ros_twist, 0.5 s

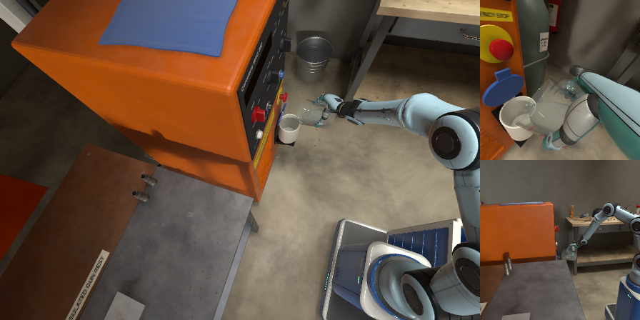R 666 -614 631, 37 7 -92, 30 -95 4, 103, tips 18 -3 148, 24 119 150, 5 116 149, -15 114 145, -33 114 127. Camera 688 47 1581, 24 -31 -92, -93 -34 -13

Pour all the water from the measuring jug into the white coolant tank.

twist: {linear: {x: 0.010, y: 0.003, z: 0.007}, angular: {x: -0.05, y: 0.17, z: 0.01}}
gripper: {position: 0.088}
thumb: {thumb_x: 0.000, thumb_y: 0.000, thumb_z: 0.000}
index: {index_x: 0.000, index_y: 0.000, index_z: 0.000}
middle: {middle_x: 0.000, middle_y: 0.000, middle_z: 0.000}
ring: {ring_x: 0.000, ring_y: 0.000, ring_z: 0.000}
little: {little_x: 0.000, little_y: 0.000, little_z: 0.000}
